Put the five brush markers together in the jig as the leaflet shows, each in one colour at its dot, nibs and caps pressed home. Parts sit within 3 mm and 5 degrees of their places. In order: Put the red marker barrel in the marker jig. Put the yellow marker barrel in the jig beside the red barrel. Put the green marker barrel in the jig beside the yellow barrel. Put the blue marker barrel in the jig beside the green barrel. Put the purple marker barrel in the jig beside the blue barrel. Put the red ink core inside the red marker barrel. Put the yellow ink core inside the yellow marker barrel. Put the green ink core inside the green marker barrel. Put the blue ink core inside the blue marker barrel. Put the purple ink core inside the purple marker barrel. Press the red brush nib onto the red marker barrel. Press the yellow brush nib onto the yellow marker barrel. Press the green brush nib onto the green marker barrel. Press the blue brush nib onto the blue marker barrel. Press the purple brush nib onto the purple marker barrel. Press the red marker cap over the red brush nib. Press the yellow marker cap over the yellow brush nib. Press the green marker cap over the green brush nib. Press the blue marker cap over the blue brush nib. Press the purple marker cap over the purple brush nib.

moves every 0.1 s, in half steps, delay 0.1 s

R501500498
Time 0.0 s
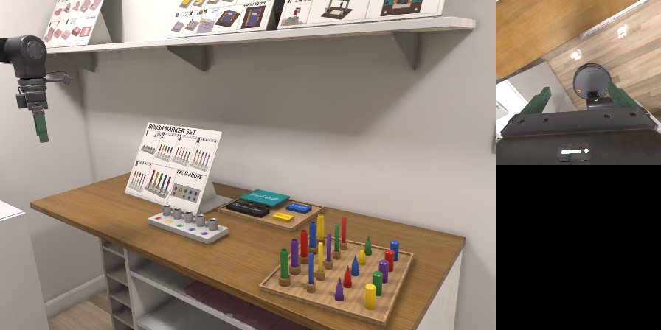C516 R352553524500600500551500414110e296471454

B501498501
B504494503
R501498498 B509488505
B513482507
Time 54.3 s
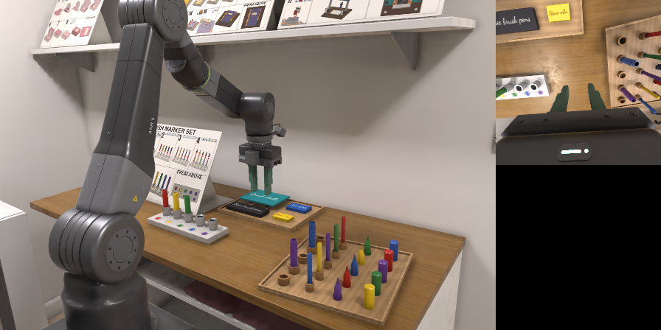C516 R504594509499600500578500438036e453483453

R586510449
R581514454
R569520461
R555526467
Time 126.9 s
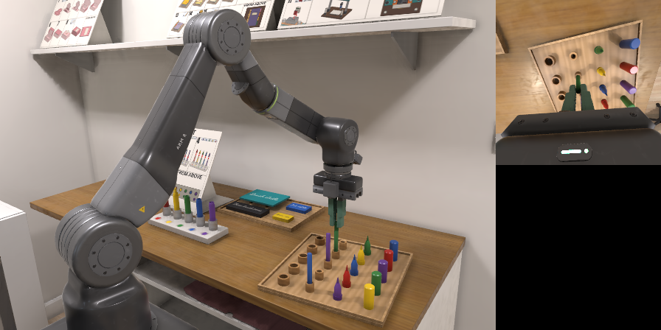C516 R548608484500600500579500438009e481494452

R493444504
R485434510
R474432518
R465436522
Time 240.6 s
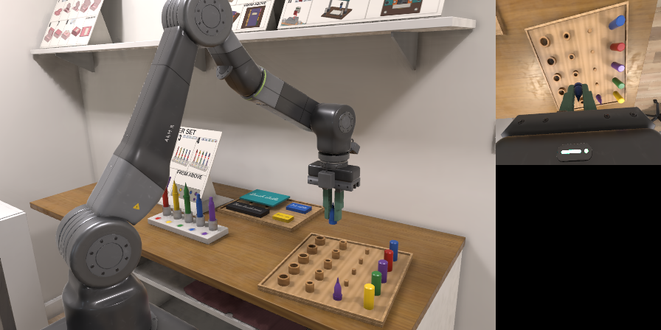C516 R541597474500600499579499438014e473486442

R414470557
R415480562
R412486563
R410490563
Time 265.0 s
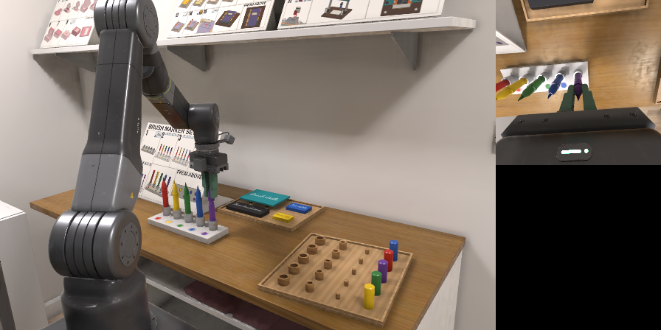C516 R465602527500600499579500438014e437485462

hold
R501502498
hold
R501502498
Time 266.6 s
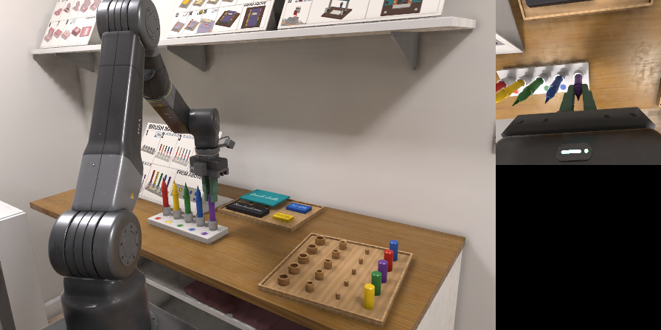C516 R465605528500600499579500438014e437486464

hold
R501508498
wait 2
R501504498
R501502498
R501500498
R499496498
R499494498
R501494496
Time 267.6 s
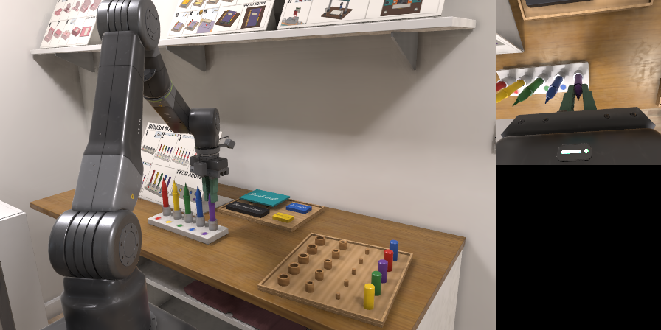C516 R465605528500600499579500438014e437486464

hold
hold
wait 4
R499500498
R501502498
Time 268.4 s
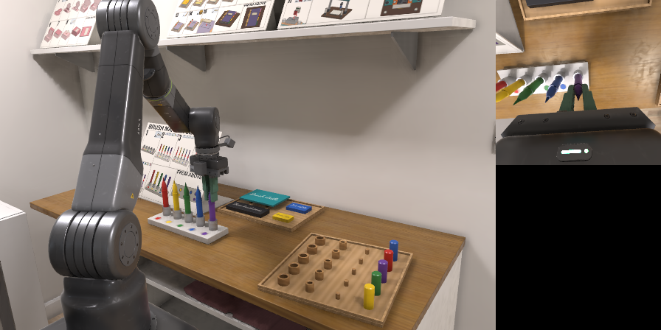C516 R465604527500600500579500438014e437485463

hold
R501500498
R501500498
R499502498
R499502498
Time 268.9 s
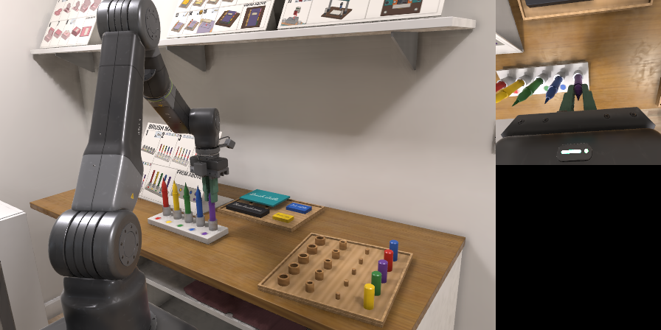C516 R465605527500600499579500438014e437486464

R501498498
hold
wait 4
R501498498500500500517
hold
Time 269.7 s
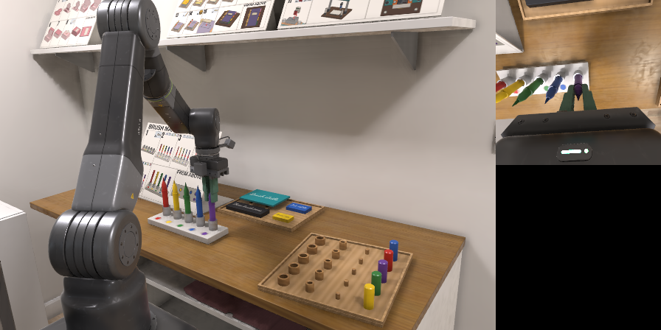C516 R465605528500600499579500438014e437486464

hold
hold
hold
hold
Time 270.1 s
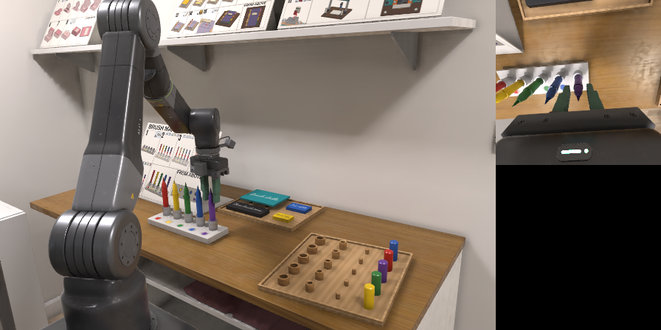C516 R465605528500600499579500438031e437486464

R499488498
R499474498
R499460498
R499450498
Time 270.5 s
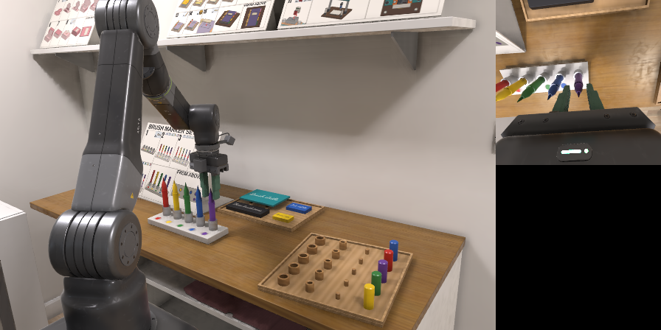C516 R465601528500600499579500438031e437485462

R499450498
R502456494
R508464492
R518470488
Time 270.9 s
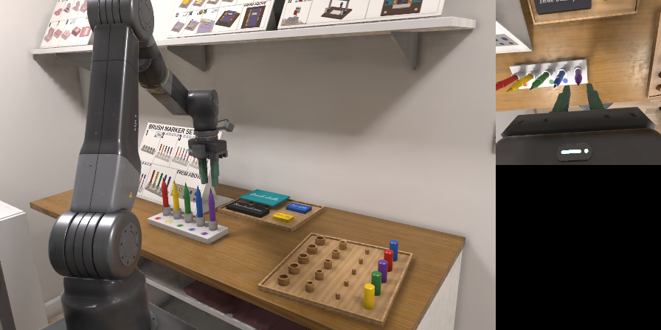C516 R465591527500600499579500438031e436482457

R532478482
R545484473
R559490464
R572496457
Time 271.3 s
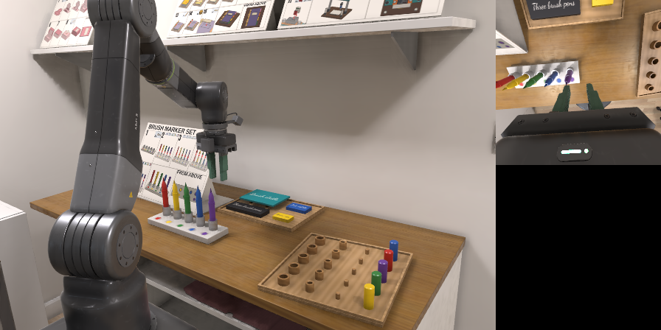C516 R474587523500600499579500438031e438480453

R582502450
R587504447501500498507
R589506447
R590508450
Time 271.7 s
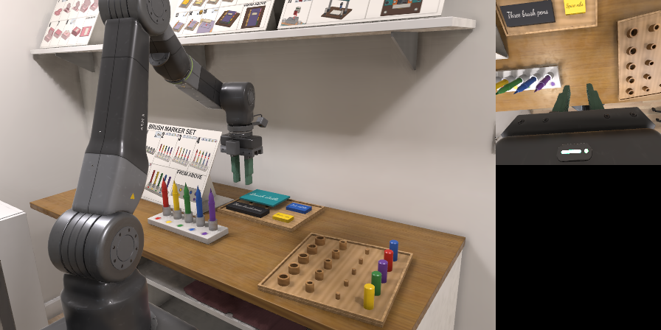C516 R492588512500600500579500438032e445479450

R591508448500500500500
R591508446
R593508447
R592510450
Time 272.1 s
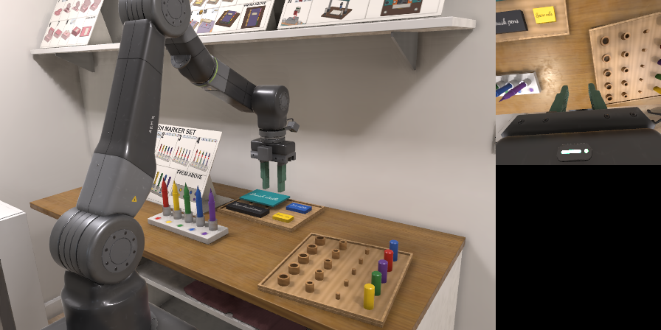C516 R512590501499600500579501438038e454481448

R592512450
R590512450
R591512448
R591510448
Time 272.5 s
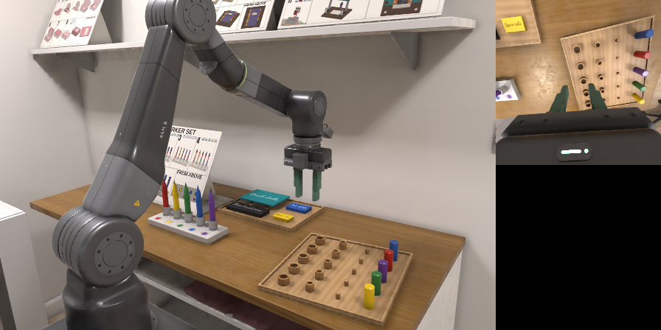C516 R533592491499600500579500438038e466485448

R590510450
R590510452
R588516451
R585524453
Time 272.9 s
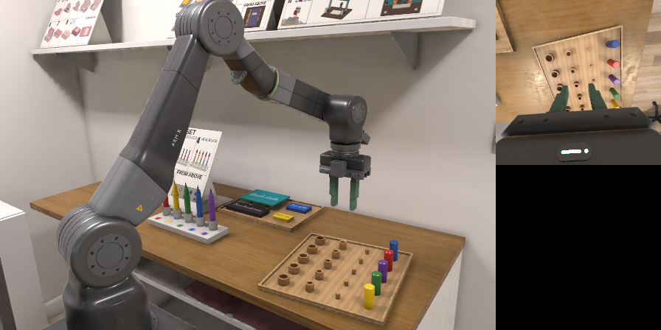C516 R554595480499600500579500438038e478490447

R576530456
R566536464
R552542470
R537546477
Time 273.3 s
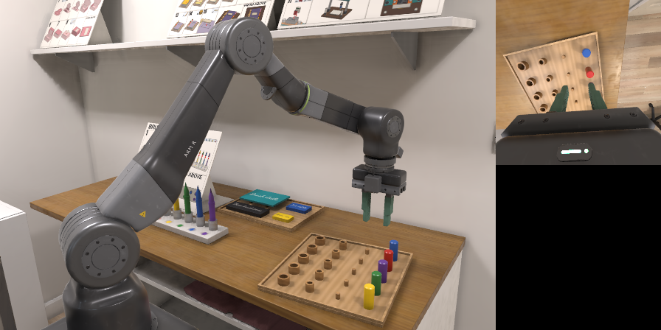C516 R570603471499600500579500438038e491499446

R523552483
R511556489
R504554493
R499550498
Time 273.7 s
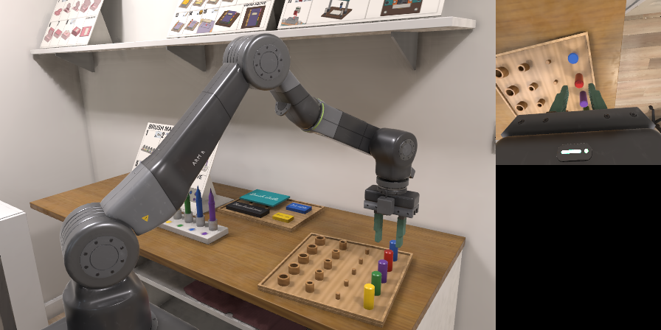C516 R575615468499600500579500438038e499506446

R498540499
R498528501
R496514501
hold
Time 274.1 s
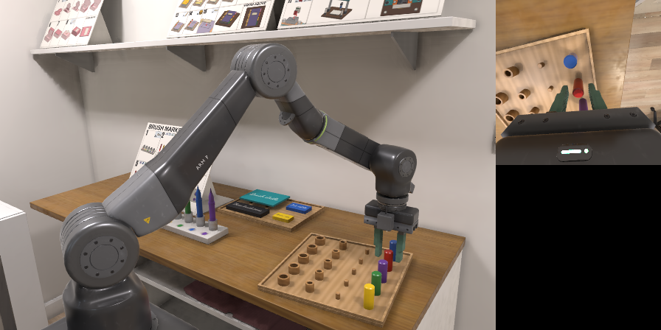C516 R575623467500600500579500438038e502510448

hold
hold
R498498499
hold
hold
R496498501
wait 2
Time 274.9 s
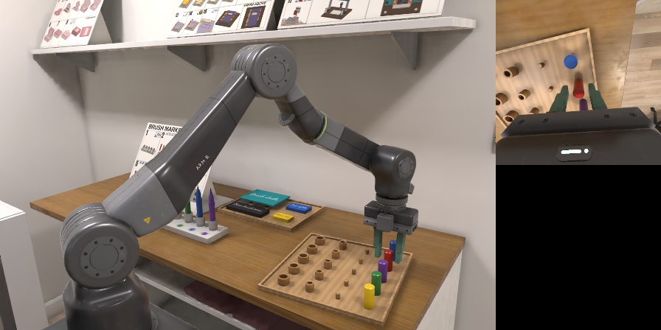C516 R575624468500600500579500438038e502510448

hold
R498504499
R500510500
R501512498
R501510498
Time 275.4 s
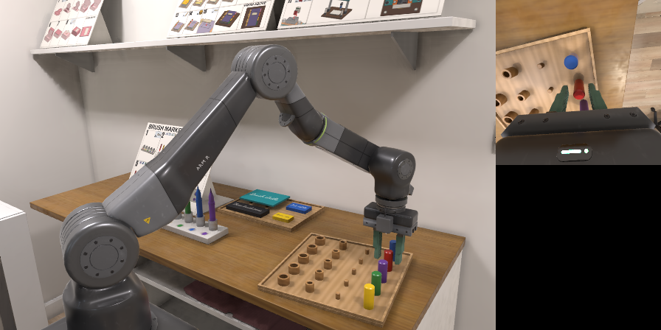C516 R575625468500600500579500438038e503511448

R498508499
R498504499
hold
hold
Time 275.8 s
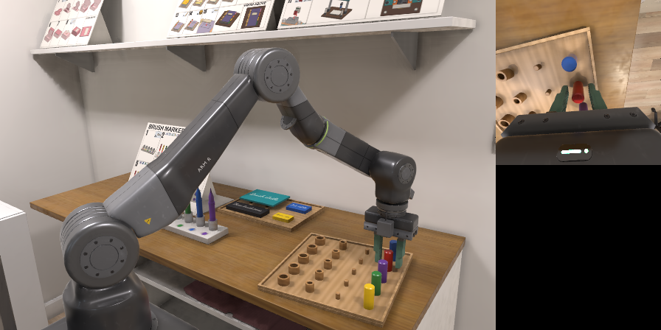C516 R576627467500600500579500438038e504512449

R498498499
hold
hold
R498498499500500500462
hold
R498498501
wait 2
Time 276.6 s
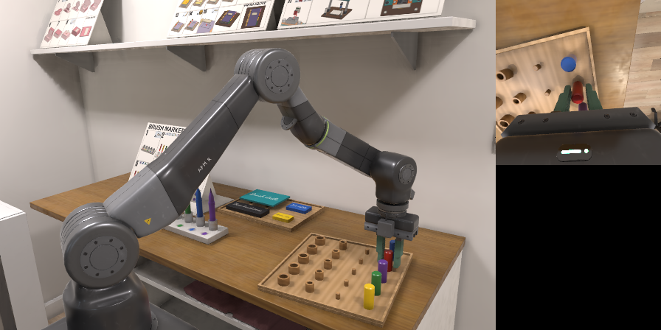C516 R576627467500600500579500438020e504512449

hold
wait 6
R498488499
R498476499
R498460499
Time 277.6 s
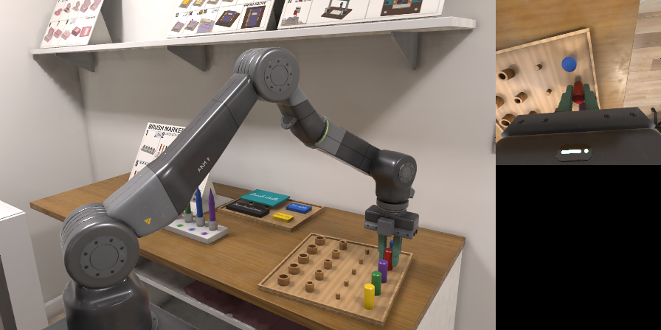C516 R576626468500600500579500438020e504512449

R496448501
R491434504
R486422507
R478416511
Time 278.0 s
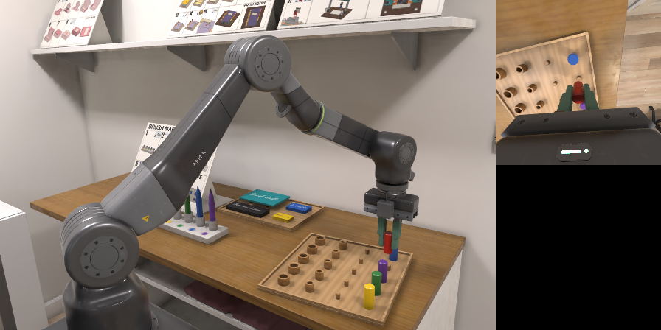C516 R575613468500600500579500438020e500507447

R469418516
R457426521
R449432528
R441440536
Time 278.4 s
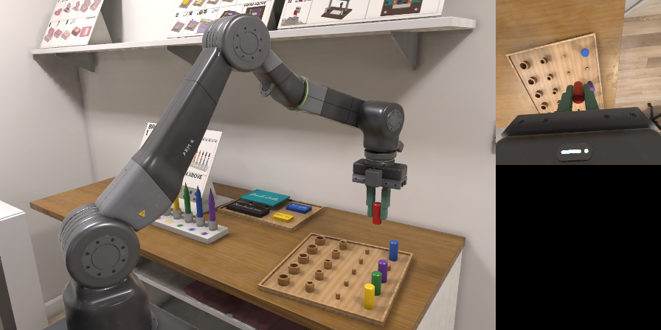C516 R568596472500600500579500438020e490497445

R430448543
R417460548
R409472552
R408482556
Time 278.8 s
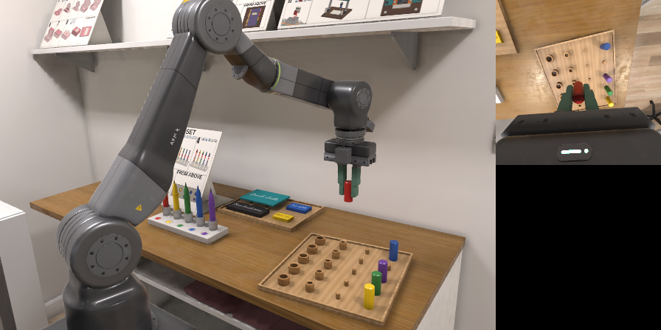C516 R552586482500600500579500438020e477489445

R408488558
R408492556
R408496556
R406496555
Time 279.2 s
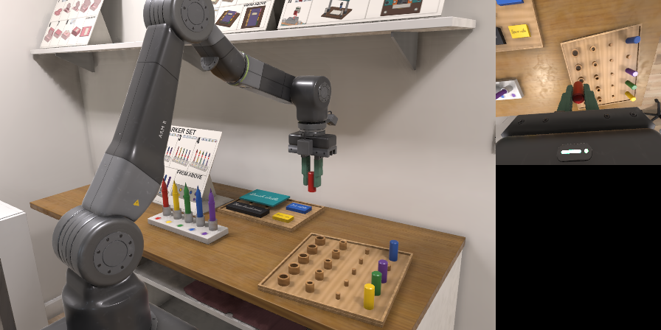C516 R531584495500600499579500438020e465484447

R404496555
R404494555
R406492557
R406492557
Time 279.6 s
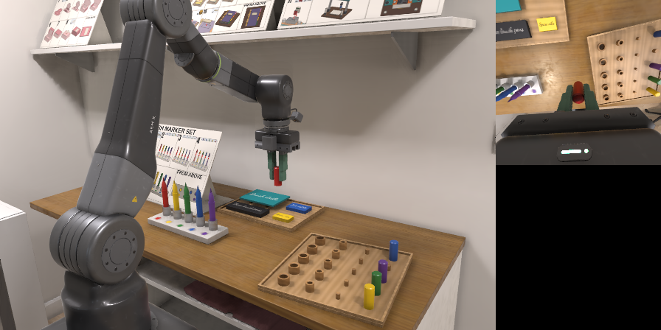C516 R510583507500600499579499438020e455481449

R406492557
R406492555
R407494553
R406494555
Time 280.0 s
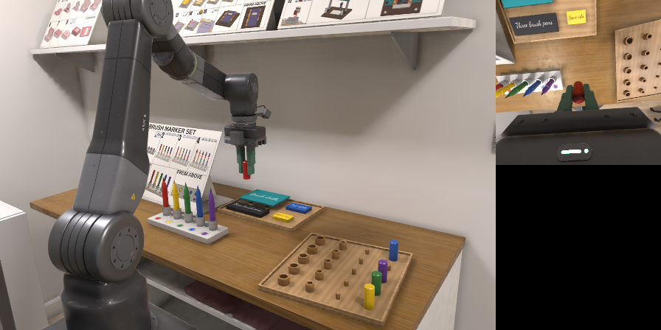C516 R490582520500600499579499438020e446480451

R408494556
R406494555
R406494555
R406494555
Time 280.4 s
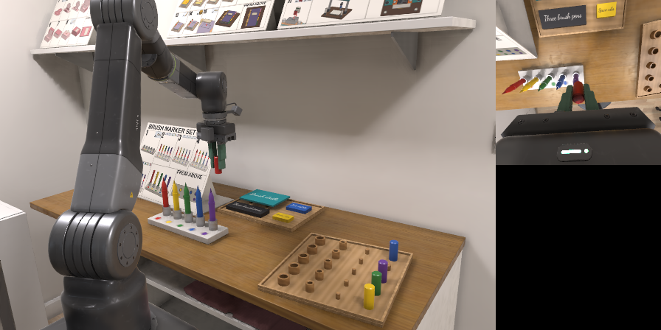C516 R469581533500600499579499438020e438481456

R404496555
R405494553
R407496553
R411496553
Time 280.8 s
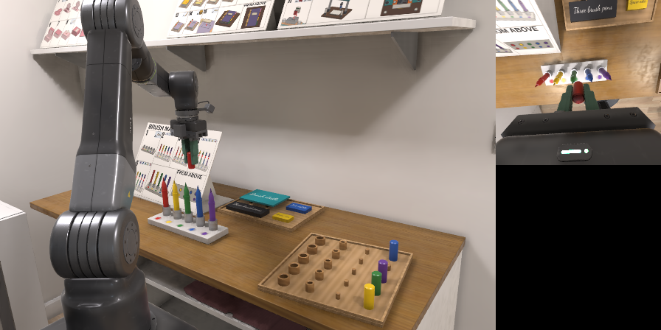C516 R448580546500600499579499438020e430484462

R416500550
R426508542
R439516535
R454522525
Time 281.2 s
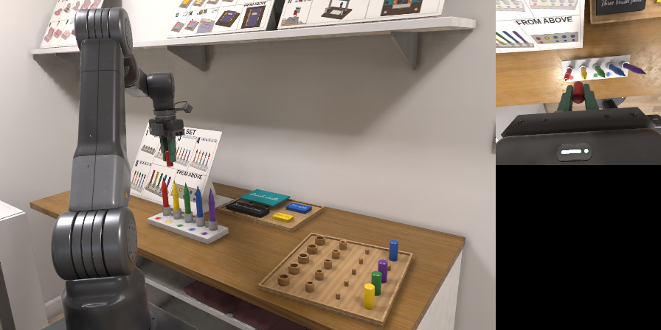C516 R430582556500600499579499438020e423489470

R468526518
R483526510
R495524503
R501512498
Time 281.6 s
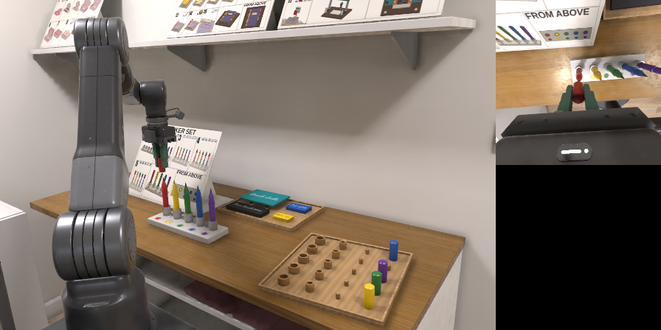C516 R424587560500600499579500438020e419493475

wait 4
R501498496
hold
R501498496
R501498496
hold
hold
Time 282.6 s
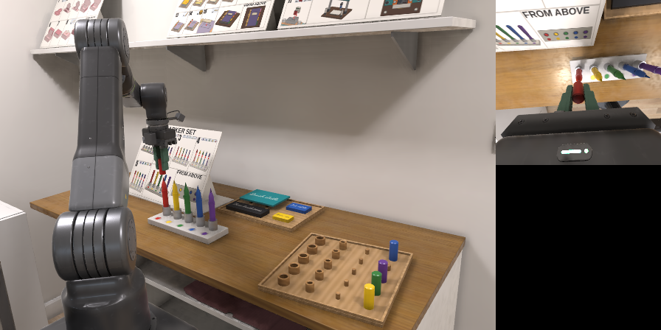C516 R424589560500600500579500438020e419493475

R501506496
R501516496
R501520496
R501520496
R501516496
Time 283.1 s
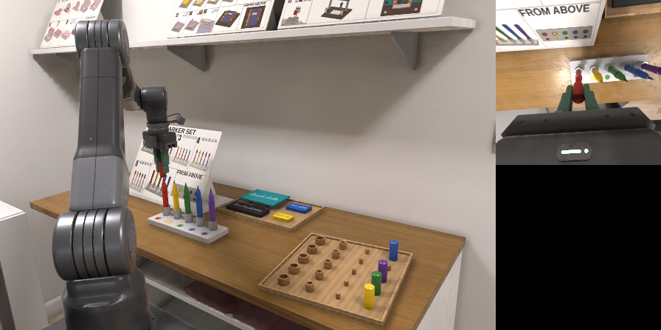C516 R424592560500600500579500438020e419494476

R501512496
hold
hold
hold
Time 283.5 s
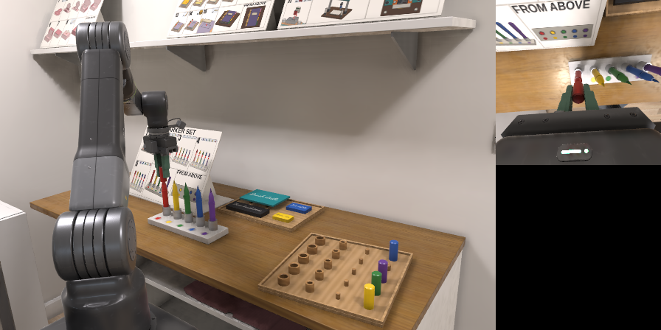C516 R425595560500600500579500438020e419495477

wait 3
R501502496
R501504496
R499504498
R499502498
